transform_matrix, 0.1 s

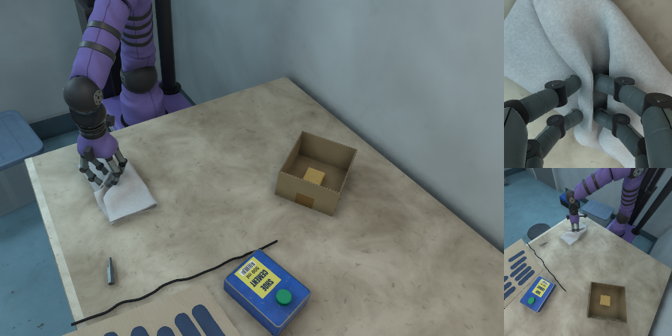R 394 -234 27, 2 2 -100, 67 74 3, 10, tips 19 -13 146, 18 13 146, -18 12 146, -18 -13 146. Camera 1158 -376 801, -55 44 -71, 56 83 8
matrix: -0.742 0.670 0.023 0.394 0.671 0.741 0.023 -0.234 -0.001 0.032 -0.999 0.027; gripper: 0.010; thumb: 0.019 -0.013 0.146; index: 0.018 0.013 0.146; middle: -0.018 0.012 0.146; ring: -0.018 -0.013 0.146

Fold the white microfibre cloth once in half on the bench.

matrix: -0.742 0.670 0.023 0.394 0.671 0.741 0.023 -0.234 -0.002 0.033 -0.999 0.022; gripper: 0.009; index: 0.018 0.013 0.147; ring: -0.018 -0.012 0.146
